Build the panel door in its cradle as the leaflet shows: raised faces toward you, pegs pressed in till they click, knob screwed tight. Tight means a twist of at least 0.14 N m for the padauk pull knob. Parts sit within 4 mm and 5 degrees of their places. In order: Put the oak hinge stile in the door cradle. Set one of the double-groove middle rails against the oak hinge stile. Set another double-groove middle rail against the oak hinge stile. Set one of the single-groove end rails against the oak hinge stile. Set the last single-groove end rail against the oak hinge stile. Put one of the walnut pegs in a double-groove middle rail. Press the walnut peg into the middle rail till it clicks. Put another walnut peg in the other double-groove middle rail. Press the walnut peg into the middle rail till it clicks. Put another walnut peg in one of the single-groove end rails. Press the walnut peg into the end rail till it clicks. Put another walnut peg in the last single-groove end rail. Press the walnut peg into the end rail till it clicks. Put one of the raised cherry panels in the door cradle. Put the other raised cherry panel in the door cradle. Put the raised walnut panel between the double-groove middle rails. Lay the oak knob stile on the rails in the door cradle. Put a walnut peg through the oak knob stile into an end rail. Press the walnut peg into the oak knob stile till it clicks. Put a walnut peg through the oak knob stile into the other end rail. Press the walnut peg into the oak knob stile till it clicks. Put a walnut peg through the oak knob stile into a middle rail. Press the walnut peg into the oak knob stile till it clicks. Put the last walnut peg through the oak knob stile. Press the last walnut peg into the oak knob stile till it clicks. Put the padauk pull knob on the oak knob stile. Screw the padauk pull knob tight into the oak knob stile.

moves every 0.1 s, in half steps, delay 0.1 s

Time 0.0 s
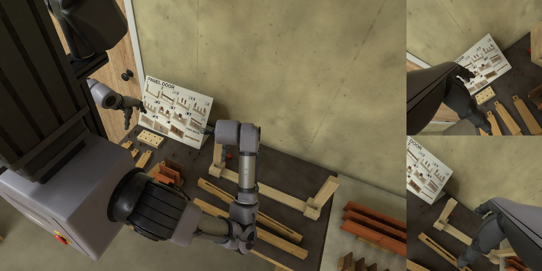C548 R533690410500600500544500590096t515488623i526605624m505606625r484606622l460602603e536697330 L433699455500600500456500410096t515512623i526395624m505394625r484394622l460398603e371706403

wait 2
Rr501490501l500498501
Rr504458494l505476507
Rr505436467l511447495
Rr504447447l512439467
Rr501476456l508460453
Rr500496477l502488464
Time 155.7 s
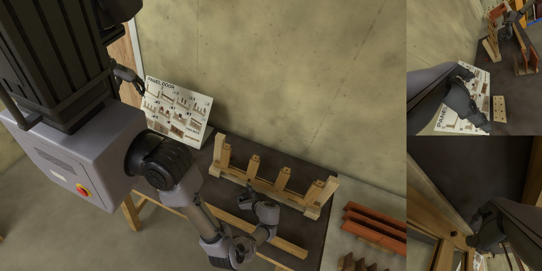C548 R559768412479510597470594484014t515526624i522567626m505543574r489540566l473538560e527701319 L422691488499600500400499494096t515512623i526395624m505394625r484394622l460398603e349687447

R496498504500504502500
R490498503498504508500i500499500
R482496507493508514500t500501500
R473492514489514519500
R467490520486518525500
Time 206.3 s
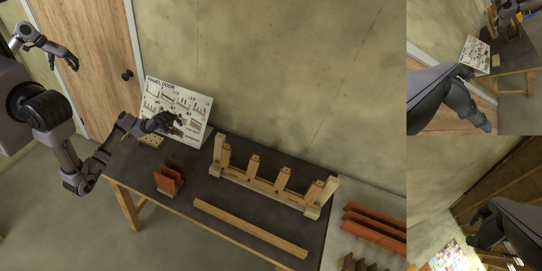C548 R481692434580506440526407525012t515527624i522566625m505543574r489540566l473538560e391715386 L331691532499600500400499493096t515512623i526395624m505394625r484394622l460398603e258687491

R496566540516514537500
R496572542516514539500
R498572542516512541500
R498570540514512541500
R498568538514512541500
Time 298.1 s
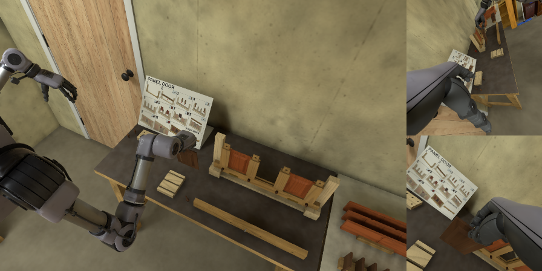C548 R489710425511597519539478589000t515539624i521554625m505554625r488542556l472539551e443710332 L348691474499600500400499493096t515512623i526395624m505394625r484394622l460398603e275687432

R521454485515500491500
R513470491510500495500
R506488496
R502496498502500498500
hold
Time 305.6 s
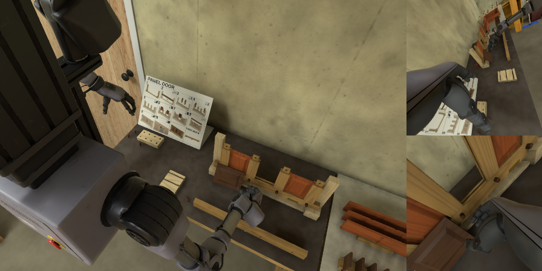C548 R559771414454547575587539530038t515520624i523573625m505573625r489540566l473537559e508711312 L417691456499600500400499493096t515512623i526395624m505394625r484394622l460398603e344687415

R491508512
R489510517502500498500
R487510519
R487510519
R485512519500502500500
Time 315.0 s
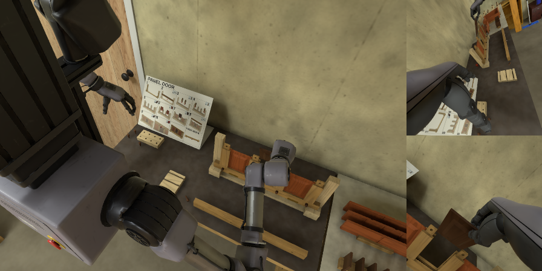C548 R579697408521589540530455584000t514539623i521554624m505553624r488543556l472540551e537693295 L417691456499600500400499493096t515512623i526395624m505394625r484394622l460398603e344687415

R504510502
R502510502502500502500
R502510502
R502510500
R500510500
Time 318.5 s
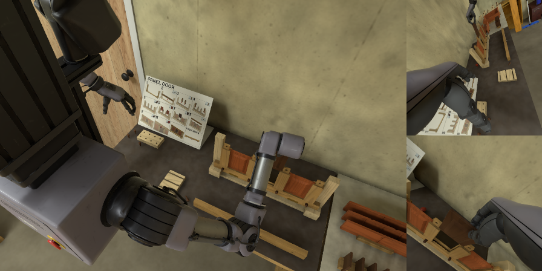C548 R583701415503600507534492594000t514539623i521554623m505553624r488543556l472540551e536694329 L417691456499600500400499493096t515512623i526395624m505394625r484394622l460398603e344687415

R505502510492500502500
R503502510494500502500
R502502508496500502500
R502500504498500502500t505531485m500485491
hold
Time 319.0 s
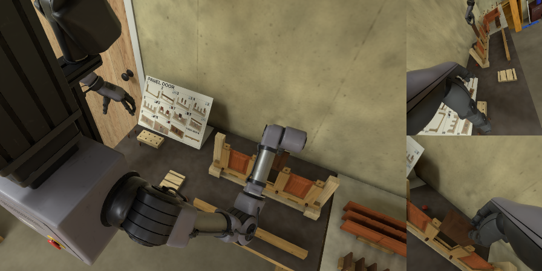C548 R584702417500600502535499594000t514539623i521554623m505553624r488543556l472540551e535692336 L417691456499600500400499493096t515512623i526395624m505394625r484394622l460398603e344687415

hold
hold
R500508500
R502518502
R502536502
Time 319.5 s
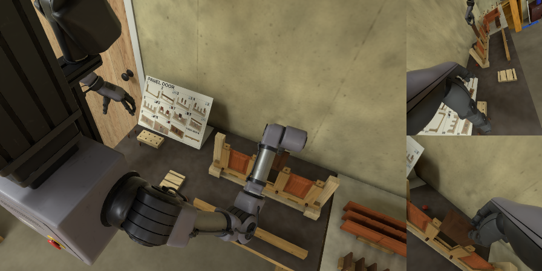C548 R585704417500600501535499594000t514538624i521554623m505553624r488543556l472540551e535693336 L417691456499600500400499493096t515512623i526395624m505394625r484394622l460398603e344687415

R502550502
R500560502498500500500
R500562504
R502564504
R502562502500500500500
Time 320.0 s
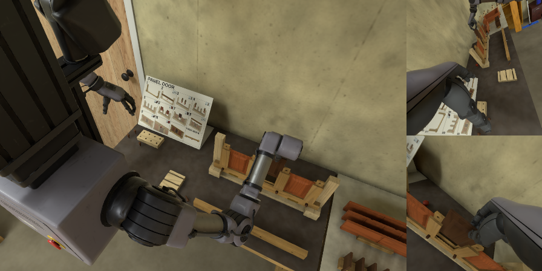C548 R585718418499600500535500594000t514538624i521554623m505553624r488543556l472540551e531697335 L417691456499600500400499493096t515512623i526395624m505394625r484394622l460398603e344687415

R502558502
R500552502500500500500
R502540502
R502528502500500500500
R500516502
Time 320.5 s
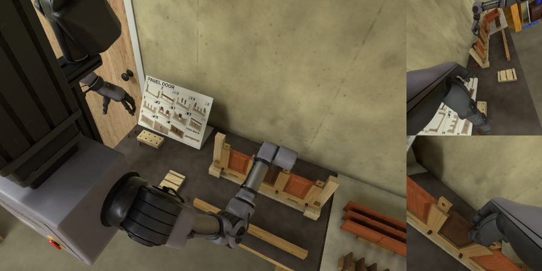C548 R586732419499600500535501594000t514538624i521554623m505553624r488543556l472540551e528699336 L417691456499600500400499493096t515512623i526395624m505394625r484394622l460398603e344687415

R500508500
R500502500
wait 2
R500502500t503516494i499492497m500492496
Rt501500500i500499500m500499500
Rt500499500i500501500m500501500
hold
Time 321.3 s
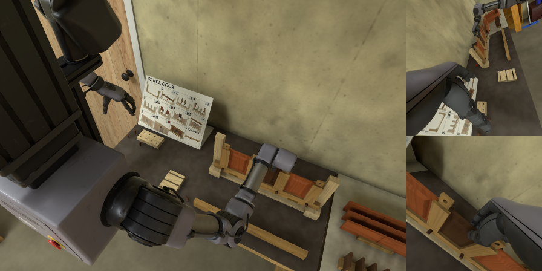C548 R586734419499600500535500594003t515536624i521555624m505553624r488543556l472540551e527699336 L417691456499600500400499493096t515512623i526395624m505394625r484394622l460398603e344687415

Rt500500499i500501500m500501500
Ri500501500m500501500
Rt500496500i500505500m500506500r500500501
Rt500491500i501511500m500512500r500498505l500499504
Rt500491501i501510501m500510501r500499505l500499505
Rt500495501r500499505l500499506
Rt501499501i500501501m500501501r500499505l500499505
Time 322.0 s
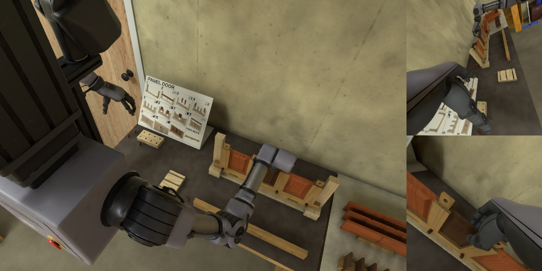C548 R586734419499600500535501594023t514528624i522566624m505565625r488541560l473539555e527699335 L417691456499600500400499493096t515512623i526395624m505394625r484394622l460398603e344687415

Rr500499505
R500496500l500499502
R500490500t500501500i500499500r500500502
R500480500l500500501
R498470498l500500501
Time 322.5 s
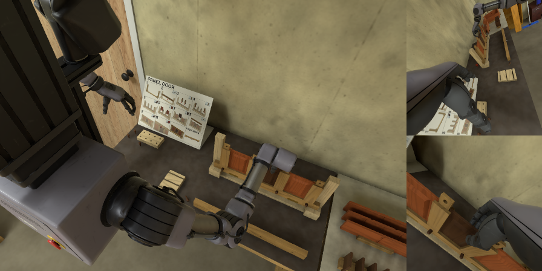C548 R585732419499600500535500594022t515528625i522566625m505565625r489540566l473538559e528699335 L417691456499600500400499493096t515512623i526395624m505394625r484394622l460398603e344687415

R495464490500502500500t500497500i500503500m500503500
R487462475t500493500i501507500m500507500
R476474459500504500500t500490500i501510500m500510500
R465494444500504500500t500489500i501511500m500511500
R460520434500502500500t500491500i501509500m500509500
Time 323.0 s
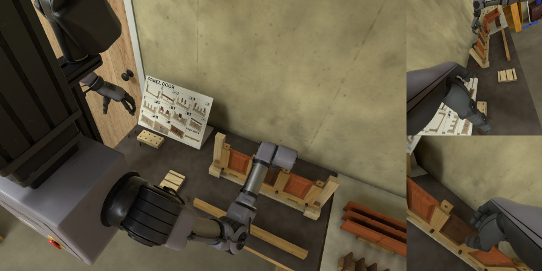C548 R583724414500600500537500593034t515522625i523572625m505571625r489540566l473538560e529700329 L417691456499600500400499493096t515512623i526395624m505394625r484394622l460398603e344687415

R458544429
R458562427502502500500
R460572432502504500500
R462578434502504500500
R462582434502504500500
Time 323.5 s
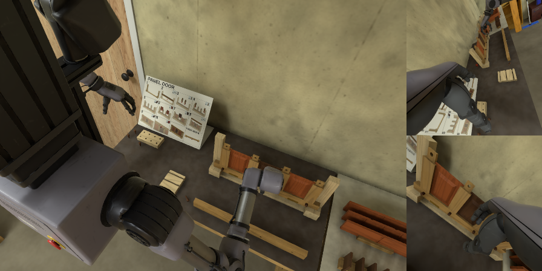C548 R571736395501600501539499592052t515514625i524580625m505580625r489540566l473538560e523704303 L417691456499600500400499493096t515512623i526395624m505394625r484394622l460398603e344687415

R464582434
R464582434500502500500
R468574438
R471564444
R479552457
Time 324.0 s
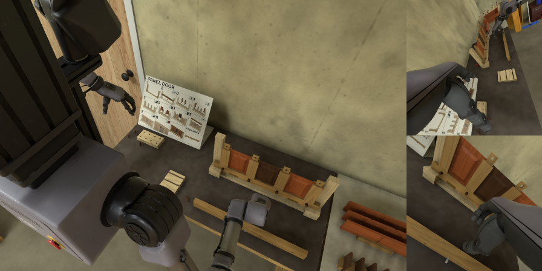C548 R561758378501600502541498591052t515514625i524580625m505580625r489540566l473538560e512705284 L417691456499600500400499493096t515512623i526395624m505394625r484394622l460398603e344687415

R486532473
R493516486
hold
hold
hold
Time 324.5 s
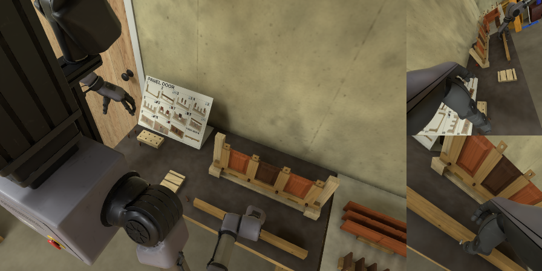C548 R558766370501600502541498591052t515514625i524580625m505580625r489540566l473538560e507704279 L417691456499600500400499493096t515512623i526395624m505394625r484394622l460398603e344687415

hold
R500510500
R500520502
R500530502
R502536500
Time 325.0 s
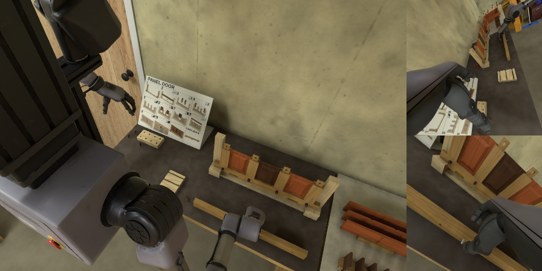C548 R558769371501600502541498591052t515514625i524580625m505580625r489540566l473538560e506705280 L417691456499600500400499493096t515512623i526395624m505394625r484394622l460398603e344687415

R500530500
R500518500
R500508500
hold
hold
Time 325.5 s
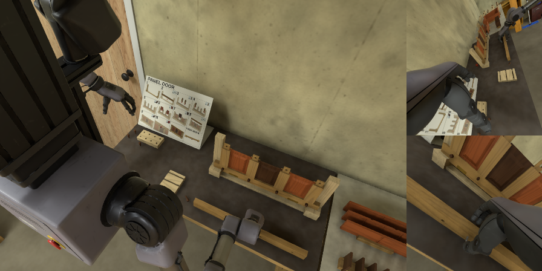C548 R558775371501600502541498591052t515514625i524580625m505580625r489540566l473538560e504707283 L417691456499600500400499493096t515512623i526395624m505394625r484394622l460398603e344687415

Rt500504500i500498500m500498500
Rt500507500i499495500m500494500
Rt500510500i499491500m500491500
Rt500511500i499490500m500489500
Rt500512500i499489500m500489500
Rt500511500i499489500m500489500
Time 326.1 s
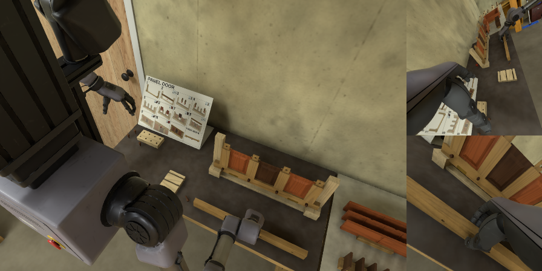C548 R558775371501600502541498591031t515525625i523571625m505570626r489540566l473538560e504707283 L417691456499600500400499493096t515512623i526395624m505394625r484394622l460398603e344687415

Rt500510500i499489500m500489500
Rt500499499i500495500m500494500
Rt501511497i500497499m500496498r500500499l500500499
Rm500498497r500500498l500500498
Rt501516496i500495498m500494497
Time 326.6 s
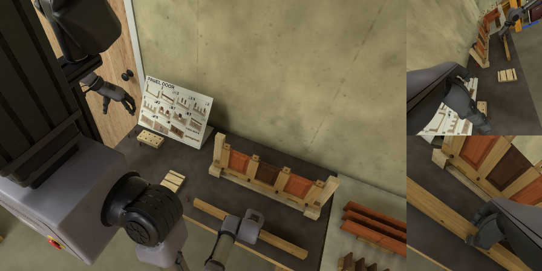C548 R558775371501600502541498591019t515529625i522563626m505562626r489540565l473538559e504707283 L417691456499600500400499493096t515512623i526395624m505394625r484394622l460398603e344687415

Ri499493498m500492497r500500498l500500498
Rt501515496i499492498m500491497r500500498l500500498
Rt501516496i499491498m500491497
Rt502517496m500491497r500501498
R500500500t502519495m500490497l500501499
R500494500t502520494i499491497m500490496
R500484500502498498500
R504466504t502522493i499489496m500489495r500500499l500500499
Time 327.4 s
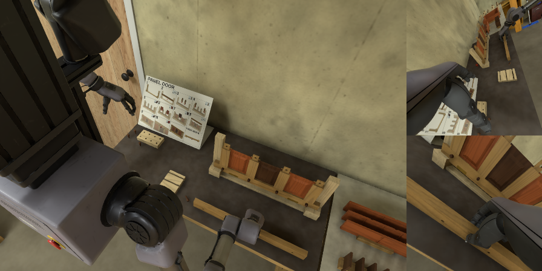C548 R558774371501600502541498591017t515530625i522562626m505562626r488541561l473539555e505706282 L417691456499600500400499493096t515512623i526395624m505394625r484394622l460398603e344687415

R507450510t502523492m500488494r500500498
R513430523t502524492i499488496l500500498
R518422537t503525491m500487494
R527414554t503526491i499488496r500500499l500501499
R532414564t504527490i499487496m500487494r500501499l500501499
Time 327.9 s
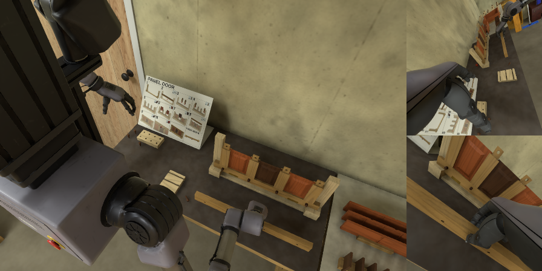C548 R560760375502600503540497591016t514530625i522562625m505562626r488541559l473539554e510704281 L417691456499600500400499493096t515512623i526395624m505394625r484394622l460398603e344687415

R532412568t504528489i499486495m500486493
R532410570t504529489r500501499
R532412568t504530488i499485494m500485493r500500499l500500499
R532410568
R530408568t504532487i499484494m500484493r500500499
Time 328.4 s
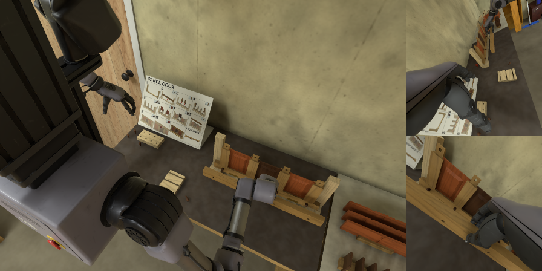C548 R569737393501600503540497591016t515531625i522562626m505561626r488542558l472540553e521704299 L417691456499600500400499493096t515512623i526395624m505394625r484394622l460398603e344687415

R528410566t504533486m500484492r500501499l500501499
R526414564t504534486i499483494m500483492
R525422560
R523442553
R519466543t505533486i499484494m500484492r500500499
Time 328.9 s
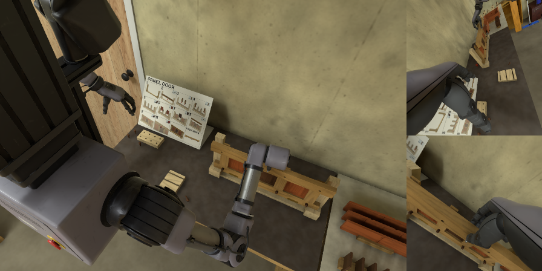C548 R577713411501600503540497591016t514531625i522562625m505561626r488543557l472540551e529700325 L417691456499600500400499493096t515512623i526395624m505394625r484394622l460398603e344687415

R514488533t505532487
R511502523t504531487i499485494
R505506514t504531488m500485493
R504504508500502500500
hold
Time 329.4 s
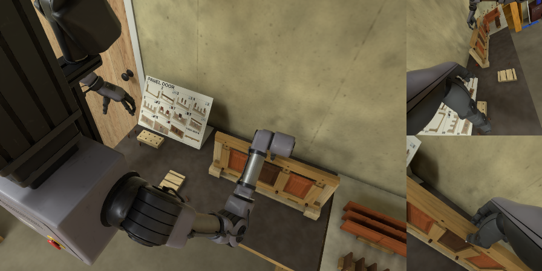C548 R580710419501600502540497591016t514531625i522562625m505562626r488543556l472540551e528698336 L417691456499600500400499493096t515512623i526395624m505394625r484394622l460398603e344687415

hold
R502498500
hold
hold
R500502502
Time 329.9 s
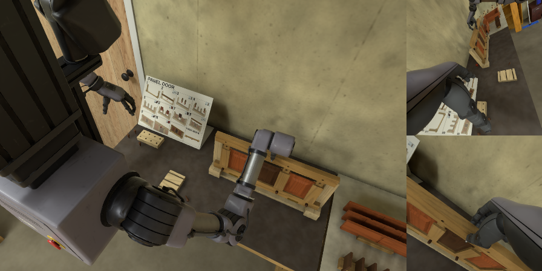C548 R581711419501600502541497591016t514531625i522562625m505562626r488543556l472540551e528698337 L417691456499600500400499493096t515512623i526395624m505394625r484394622l460398603e344687415

R502504502498500498500
R502506502
R502506504
R502506504
R504504506
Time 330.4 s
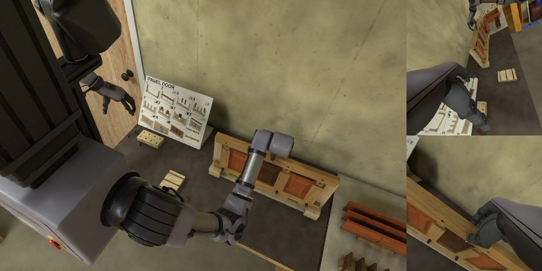C548 R581713420502600502541498591016t514531625i522562625m505562626r488543556l472540551e527698337 L417691456499600500400499493096t515512623i526395624m505394625r484394622l460398603e344687415

R504502506
R504500508
R502502504
R502506502
R502506500
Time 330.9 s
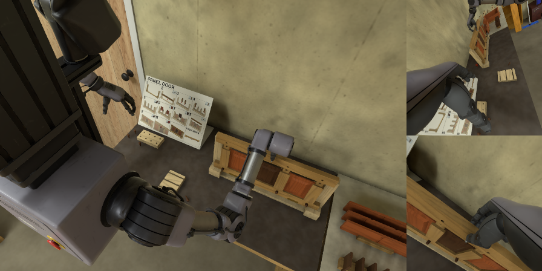C548 R581714421502600501541498591016t514531625i522562625m505561626r488543556l472540551e527698339 L417691456499600500400499493096t515512623i526395624m505394625r484394622l460398603e344687415

R502504498
R500502498
R498500500
hold
hold
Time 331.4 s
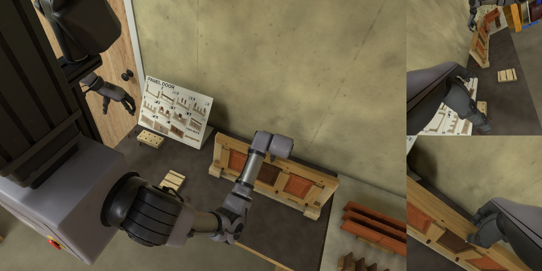C548 R581715421502600502541498591016t514531625i522562625m505561626r488543556l472540551e527698338 L417691456499600500400499493096t515512623i526395624m505394625r484394622l460398603e344687415

R500500500
R502500500
R502500500
Rt505531487
R500498500
R498500502
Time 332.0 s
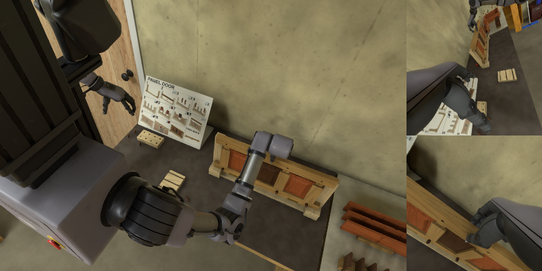C548 R582716421502600502541498591016t514531625i522562625m505561626r488543556l472540551e527698338 L417691456499600500400499493096t515512623i526395624m505394625r484394622l460398603e344687415

hold
R500500500t505533487i499484494m500484492
R502498500
hold
R500496500500502500500
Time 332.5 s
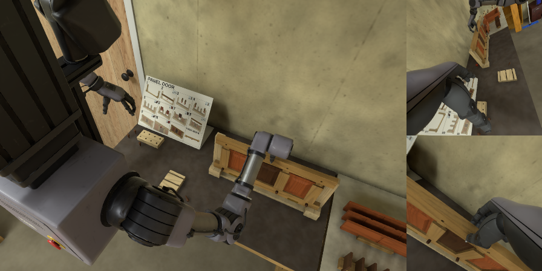C548 R581716421502600502541498591016t515531625i522562625m505561626r488543556l472540551e526699338 L417691456499600500400499493096t515512623i526395624m505394625r484394622l460398603e344687415

hold
hold
Rt505531487
R500502500
R502506500
R500508500
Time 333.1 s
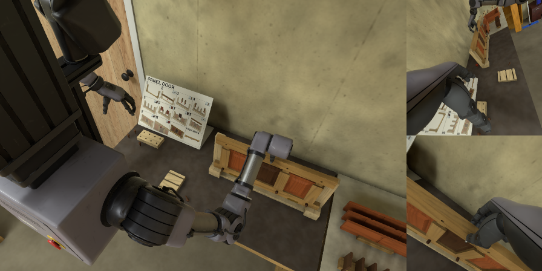C548 R581717421502600501542498591016t515531625i522562625m505561626r488543556l472540551e526699338 L417691456499600500400499493096t515512623i526395624m505394625r484394622l460398603e344687415

R500506502
R500506502
R500506500
R500508500t505533487
R500508500
